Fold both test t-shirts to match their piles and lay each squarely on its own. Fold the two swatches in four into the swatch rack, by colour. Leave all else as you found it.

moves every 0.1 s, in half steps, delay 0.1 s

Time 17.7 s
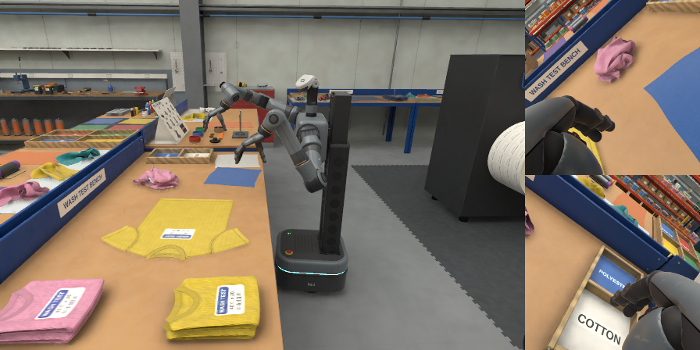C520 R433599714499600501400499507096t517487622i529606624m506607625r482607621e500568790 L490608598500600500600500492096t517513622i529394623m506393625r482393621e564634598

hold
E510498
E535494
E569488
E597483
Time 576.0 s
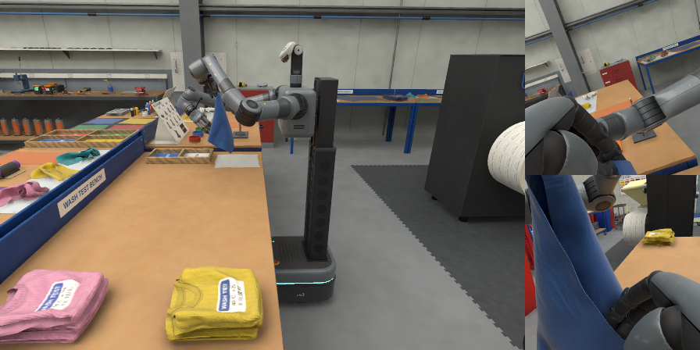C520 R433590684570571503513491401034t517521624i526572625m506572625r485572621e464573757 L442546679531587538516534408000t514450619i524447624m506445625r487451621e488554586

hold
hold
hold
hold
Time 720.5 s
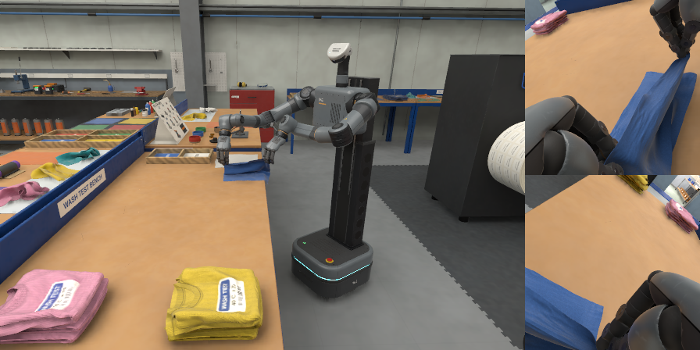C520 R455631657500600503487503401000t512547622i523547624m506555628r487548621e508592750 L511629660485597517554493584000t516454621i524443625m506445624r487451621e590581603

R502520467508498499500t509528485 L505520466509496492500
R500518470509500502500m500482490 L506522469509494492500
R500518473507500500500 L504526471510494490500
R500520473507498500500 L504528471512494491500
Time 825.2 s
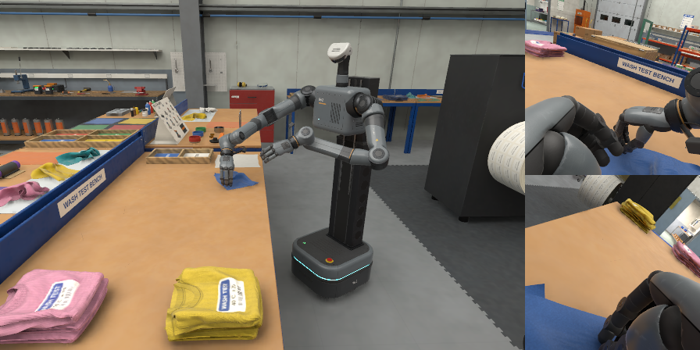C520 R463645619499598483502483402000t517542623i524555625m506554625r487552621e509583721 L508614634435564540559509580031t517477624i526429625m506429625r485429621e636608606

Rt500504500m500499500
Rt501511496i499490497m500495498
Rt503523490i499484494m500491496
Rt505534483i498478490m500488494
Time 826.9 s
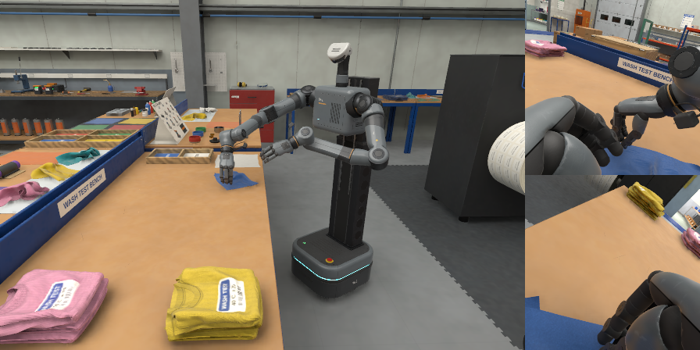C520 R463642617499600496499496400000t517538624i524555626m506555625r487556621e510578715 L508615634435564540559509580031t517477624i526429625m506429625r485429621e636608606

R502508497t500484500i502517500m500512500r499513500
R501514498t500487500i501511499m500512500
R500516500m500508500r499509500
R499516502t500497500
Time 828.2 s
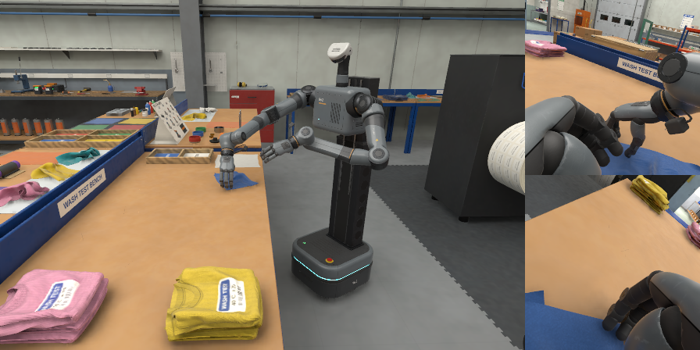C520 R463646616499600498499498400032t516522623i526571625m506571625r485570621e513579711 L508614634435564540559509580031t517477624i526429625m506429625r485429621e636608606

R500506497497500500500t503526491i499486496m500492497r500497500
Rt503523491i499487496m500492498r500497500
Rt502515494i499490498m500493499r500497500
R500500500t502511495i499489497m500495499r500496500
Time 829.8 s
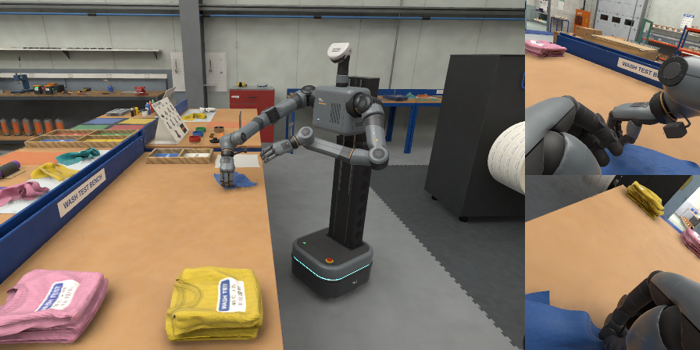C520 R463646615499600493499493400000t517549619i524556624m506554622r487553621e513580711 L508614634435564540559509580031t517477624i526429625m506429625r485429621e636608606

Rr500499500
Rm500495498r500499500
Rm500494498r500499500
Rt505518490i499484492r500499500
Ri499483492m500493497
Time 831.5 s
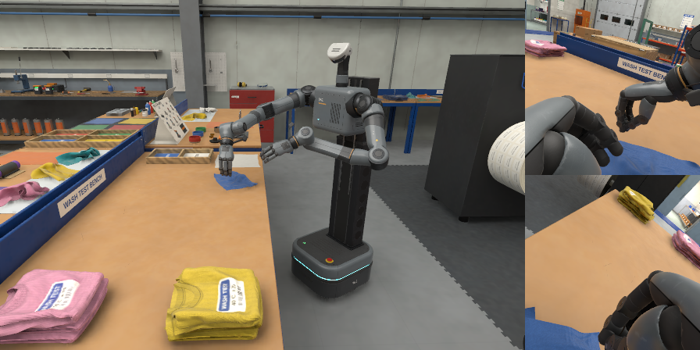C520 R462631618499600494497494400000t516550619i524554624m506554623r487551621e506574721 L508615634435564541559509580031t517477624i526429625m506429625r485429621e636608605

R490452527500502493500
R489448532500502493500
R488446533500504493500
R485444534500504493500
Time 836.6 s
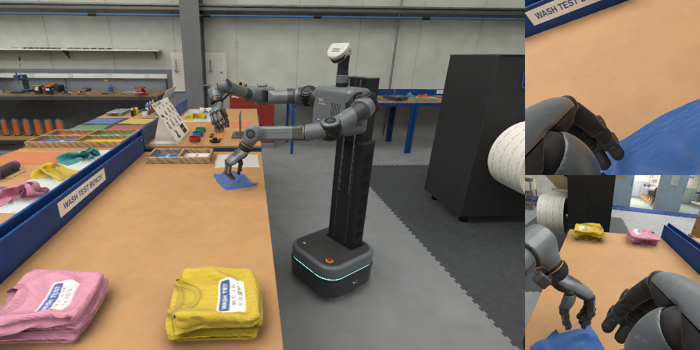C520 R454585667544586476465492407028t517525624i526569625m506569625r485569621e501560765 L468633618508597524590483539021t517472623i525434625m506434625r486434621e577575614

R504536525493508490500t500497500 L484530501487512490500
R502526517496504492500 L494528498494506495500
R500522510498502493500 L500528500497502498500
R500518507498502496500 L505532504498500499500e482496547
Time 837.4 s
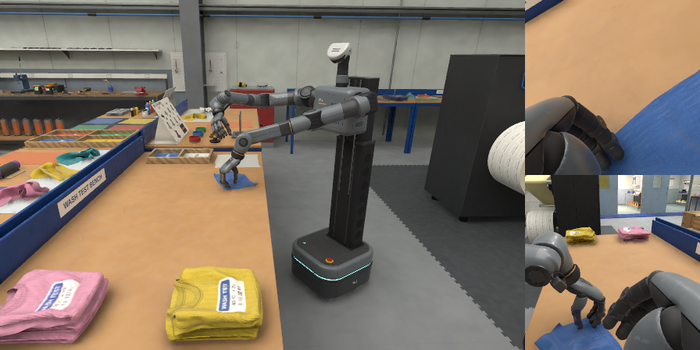C520 R455596674551579467456490411036t517521623i526573625m506573625r485573621e504566773 L464644618517597515592479533021t517472623i525434625m506434625r486434621e564570636

L504504498
hold
hold
hold
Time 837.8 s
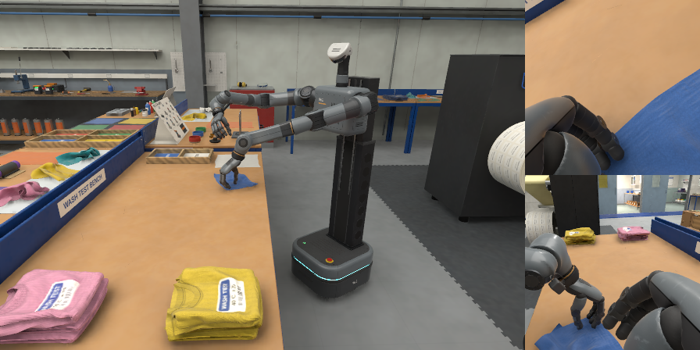C520 R455596674551579467456491411036t517521623i526573625m506573625r485573621e504566773 L465644617517597515592479533021t517472623i525434625m506434625r486434621e565570633

hold
L502500491
L502500481500500503500
L507500470498498506500
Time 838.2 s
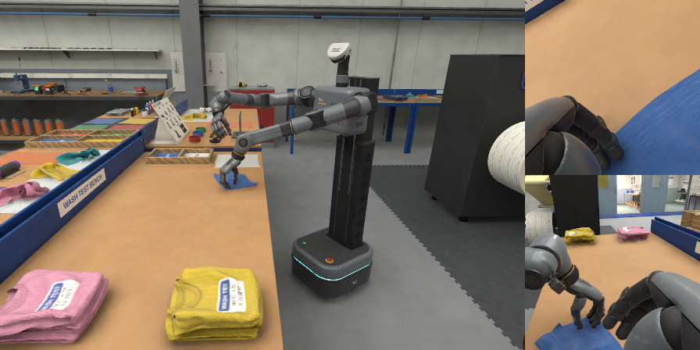C520 R455596674551579467456491411036t517521623i526573625m506573625r485573621e504566773 L465644617517597515592479533021t517472623i525434625m506434625r486434621e565571634

L515500464497500508500
L519502462498500506500
L519502464500500507500
L518502469500500507500
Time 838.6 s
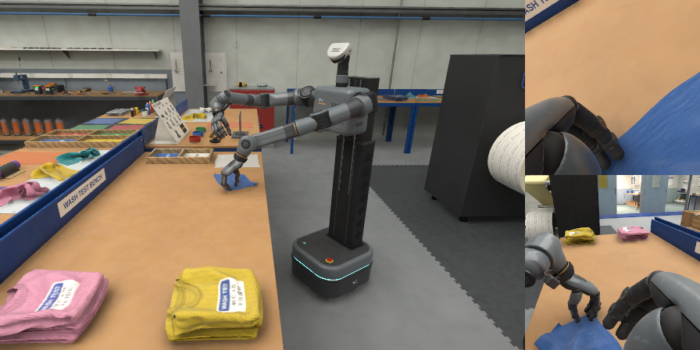C520 R455596674551579466456491411036t517521623i526573625m506573625r485573621e504566773 L467644610513598513593484533021t517472623i525434625m506434625r486434621e570569622

L520502467e522490464
L521500466499500502500
L521500466
L521500468
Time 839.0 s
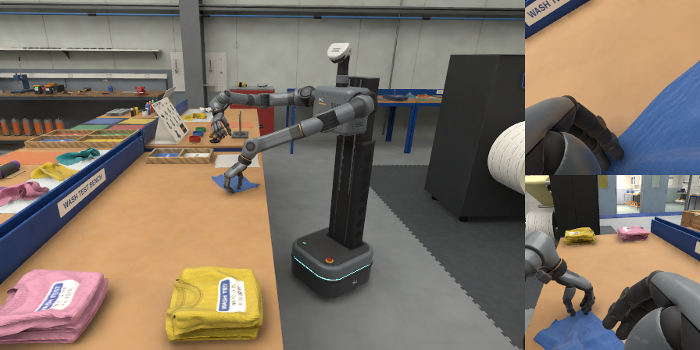C520 R454596674551579466456491411036t517521623i526573625m506573625r485573621e504566773 L471645602509599512593487534021t517472623i525434625m506434624r486434621e575567613

L524500468
L526500469
L527500470
L529500472
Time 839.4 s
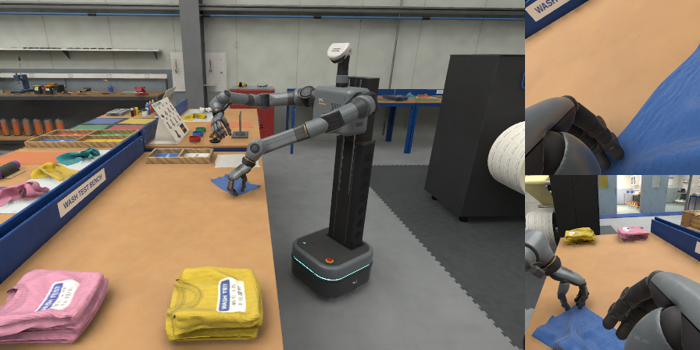C520 R454596674551579466456491411036t517521623i526573625m506573625r485573621e504566773 L476645596509599512593487534021t517472623i525434625m506434624r486434621e580567607

L529498472501502498500t500501500i500499499m500499500r500499500
L529496474i500499499
L531496476501502498500t500502500i500498500m500498500r500498500e522488477
L532498477m500499500r500499500e522486477
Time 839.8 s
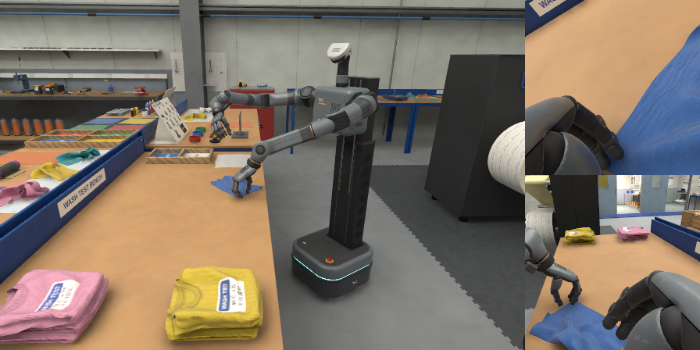C520 R454596674551579466456491411036t517521623i526573625m506573625r485573621e504566773 L482644590510599512594487533022t517472623i525434624m506434624r486434621e585566602

L534498478501502498500m500499500r500498500
L536498482501504498500i500499500r500499500
L535498484t500503500i500497500m500497500r500497500
L537500488500502500500
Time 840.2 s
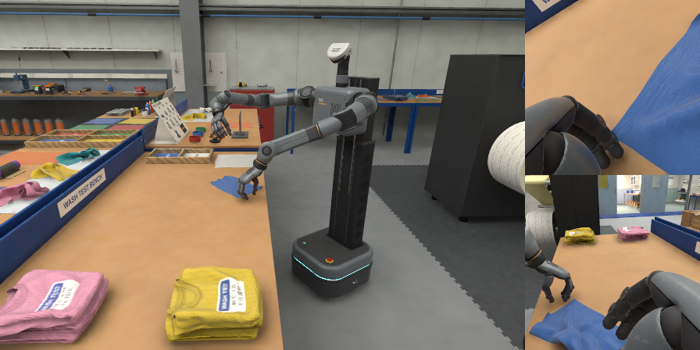C520 R454596674552579466456491411036t517521623i526573625m506573625r485573621e504566773 L490644585511599513594486531025t517474623i525432625m506432624r486432621e591563597

L538502489500502500500t500503500i500497500m500497500r500497500
L540502490499502502500t500504500i500497500m500497500r500497500
L539500492500504503500i500497500m500497500
L540500493500504503500t500505500i500496500m500496500r500496500
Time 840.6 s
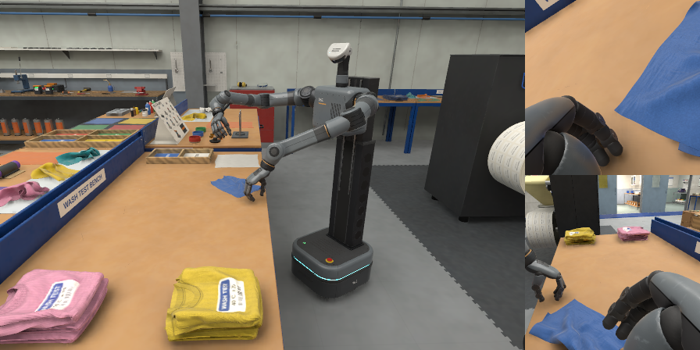C520 R454596674552579466456491411036t517521623i526573625m506573625r485573621e504566773 L498644582510599512595487529032t517477623i526429625m506429625r485428621e599561592

L539500494t500503500
L532500497499502502500t500504500i500497500m500497500r500497500
L521498498m500498500r500498500
L510498500
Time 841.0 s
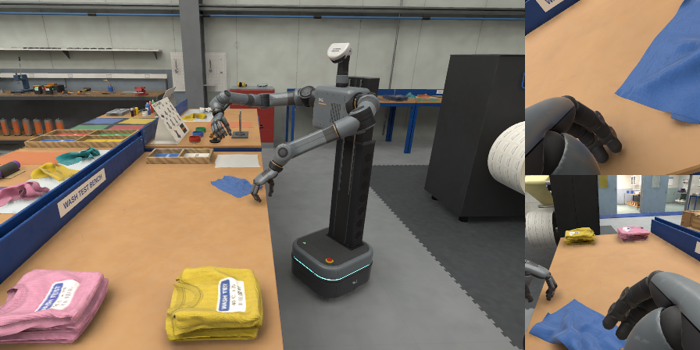C520 R455596674551579466456491411036t517521623i526573625m506573625r485573621e504566773 L506644581509599511596489527041t516482623i526425625m506425625r485424621e608560588

hold
hold
L500490503499502502500t500502501i500498500m500498500r500498500
L501480506498504503500i500497500m500497500r500497500e502484497
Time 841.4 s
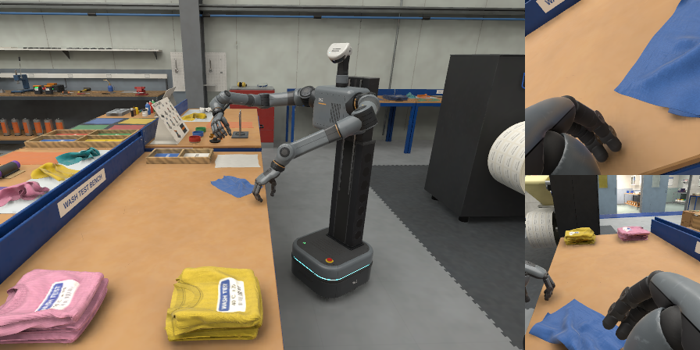C520 R454596674551579466456491411036t517521623i526573625m506573625r485573621e504566773 L507644581509599511596489527044t516484623i526424625m506423625r485423621e609559587

L498474509496506502500t500505500i501494500m500494500r499494500
L494474511495508504500t501502500i500498500m500498500r500498500
L485482516495508504500t501506500i501494500m500494500r499494500
L476492519496508502500t500502500i500498500m500498500r500498500
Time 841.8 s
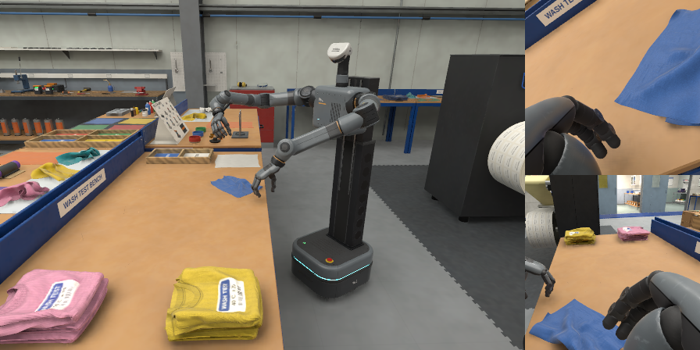C520 R455596674551579466456491411036t517521623i526573625m506573625r485573621e504566773 L506639583506600507597492523052t517488624i527419625m506419625r484419621e610556587

L462500527499510502500t500507500i501493500m500493500r499493500
L453502532499510502500t500502500i500498500m500498500r500498500
L448500536498510503500t500507500i501494500m500494500r499494500
L451498536498508503500t500503500i500498500m500498500r500498500
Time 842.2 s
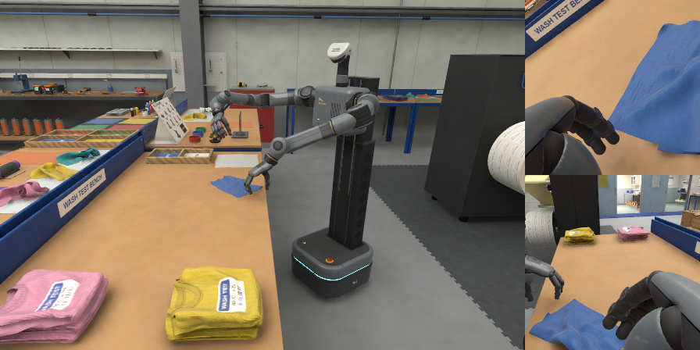C520 R455596674551579467456491411036t517521623i526573625m506573625r485573621e504566773 L497639589506600505599494516063t517493624i527413625m506413625r484413621e604558589

L462500527498508503500t500508500i501493500m500493500r499493500
L474502518499508502500t500511500i501489500m500489500r499489500
L486506509t500511500i501492501m500488500r499489500
L492512504i501494500
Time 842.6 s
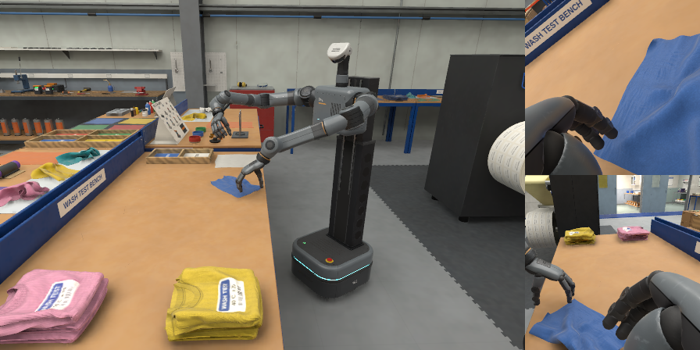C520 R454596674551579466456491411036t517521623i526573625m506573625r485573621e504566773 L490639594505600504599495510085t517504624i528403625m506403625r483403622e597560593

L498520503i500497500e491502506
L499524502e494508505
L499520502e499508504
L502516501
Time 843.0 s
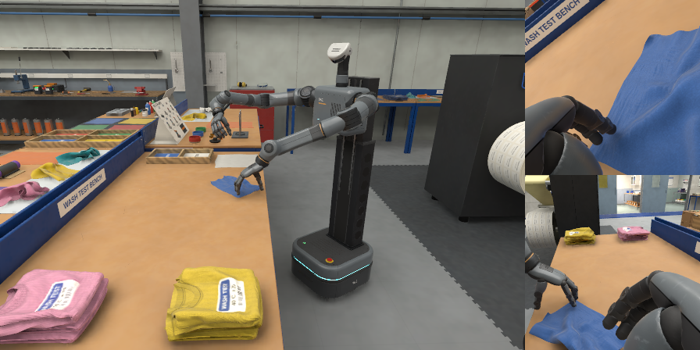C520 R455596674551579466456491411036t517521623i526573625m506573625r485573621e504566773 L489643595505600504599495510093t517508623i529398625m506398625r483399621e595561594

hold
hold
hold
L507500500
L514500501499500502500
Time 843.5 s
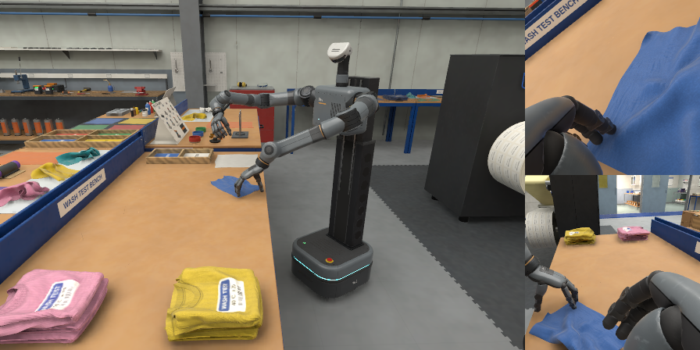C520 R455596674551579466456491411036t517521623i526573625m506573625r485573621e504566773 L489645595504600504599495510093t517508623i529398625m506398625r483399621e594562595

L524500501
R503498500 L530498503
L532500504500500503500
L532502504i500501500m500501500
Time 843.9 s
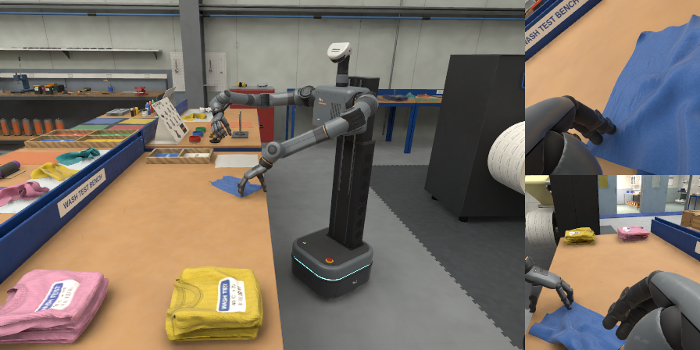C520 R455596674552579467456491411036t517521623i526573625m506573625r485573621e504566773 L494644595504600503599496510093t517508623i529398625m506398625r483399621e599562592

L529502502501500506500
L526502502500500510500t500499500i500501500m500502500r500501500
R500500500 L529506504498498516500
L529506504497498520500t500498500i500502500m500502500
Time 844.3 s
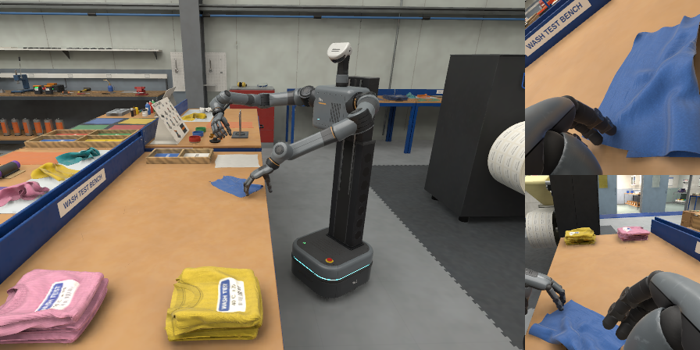C520 R455596674552579466456491411036t517521623i526573625m506573625r485573621e504566773 L500645596499600503599501510092t517508623i528400625m506399625r483399621e607562589

L529506504499498522500t500495501m500501500r500505500
L529508504499498522500t500498500m500502500r500501500
L526512505498498523500t500497501m500501500r500501500
L525514506498500523500t500494501i500502501m500502500r500501500
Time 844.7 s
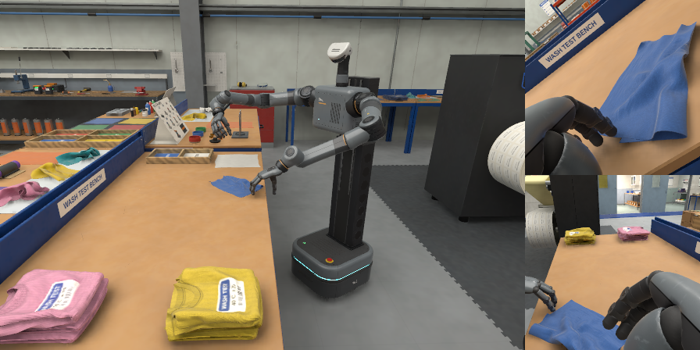C520 R455596674551579466456491411036t517521623i526573625m506573625r485573621e504566773 L506646597483599501598516512086t517504624i528402625m506401625r483402621e620571587

L524516505498500523500t500499500i500499500m500501500
L522516504497498520500t500496500i500502500m500502500r500505500
L519514502498498516500t500503499i500499499r500501500
L513512502499498514500t500499500i500499500r500502500
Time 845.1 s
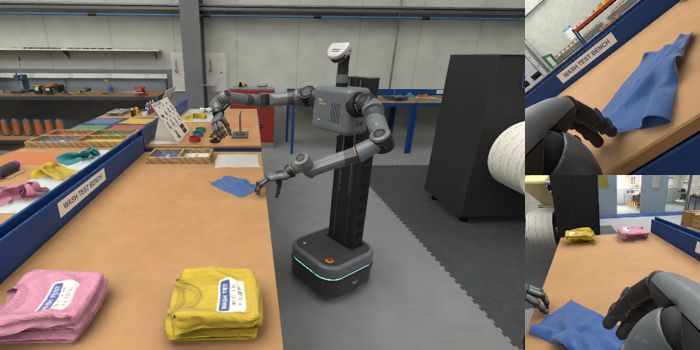C520 R455596674551579466456491411036t517521623i526573625m506573625r485573621e504566773 L511649598466594498593534512080t517500624i528403625m506403625r483405621e635588591

Lt500503500i500501500r500498500
L503504500t500502500i500502500
hold
hold
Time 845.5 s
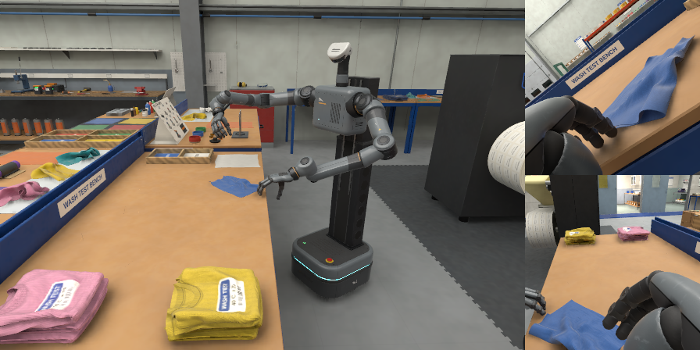C520 R455596674551579466456491411036t517521623i526573625m506573625r485573621e504566773 L512650598462592498592538513082t517503624i528404625m506403625r483404621e637592593

L497490500501500496500t500501500i500499500m500499500
L497480500502500491500t500503500i500498500m500498500r500498500
L494470498501500486500e471432468
L492468497502500481500i500498500m500498500r500497500e462418467
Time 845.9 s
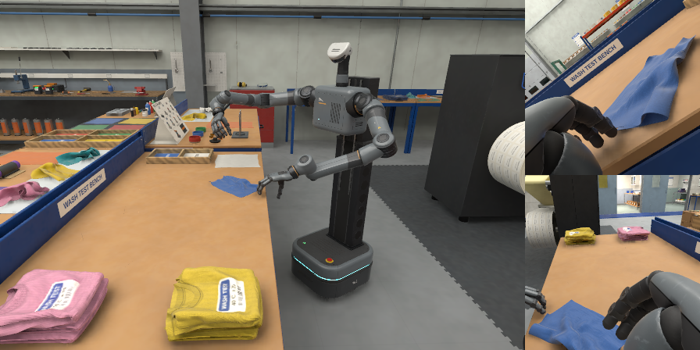C520 R455596674551579467456491411036t517521623i526573625m506573625r485573621e504566773 L512648598464593498593535513085t517504624i528402625m506402625r483403621e636588591

L485468494503502480500t500501500
L475476494504502478500t500501500i500499500m500498500
L456480492504502475500i500499500
L439482492502502474500t500501500i500499500m500498500r500498500
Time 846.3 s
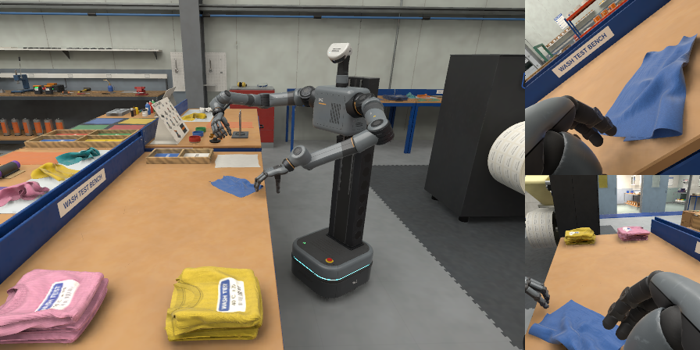C520 R455596674551579467456491411036t517521623i526573625m506573625r485573621e504566773 L509643597478598501597521512089t517507624i528400625m506400625r483400621e625571586

L430484493501502476500i500499500
L436488495502502477500t500502500i500499500
L454490498502502481500
L473494500502502487500
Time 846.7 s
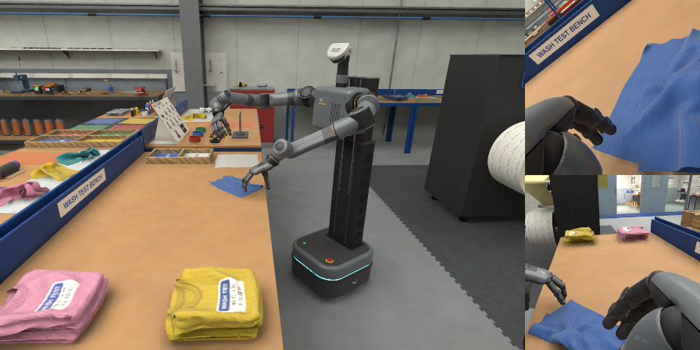C520 R454596674551579467456491411036t517521623i526573625m506573625r485573621e504566773 L496640595497600503599503511092t516508624i529399625m506399625r483398622e604559589

L487504500500500493500
L494512501e484502508
L497522500500500500500e491510506
L497526500e494514505
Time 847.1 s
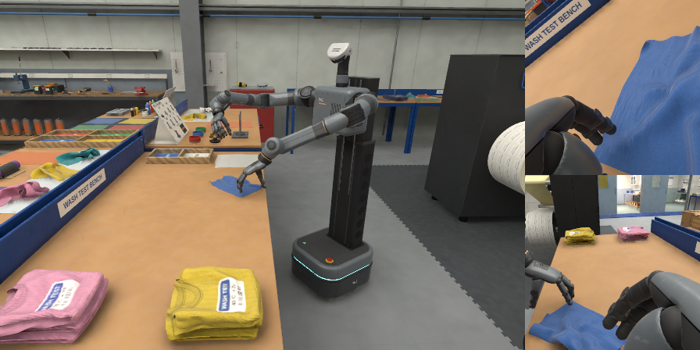C520 R455596674551579467456491411036t517521623i526573625m506573625r485573621e504566773 L492640595504600503599496510093t516509623i529398625m506399625r483398622e597557593

L498526499e494512505
L500522500e495512504
hold
Lm500499500
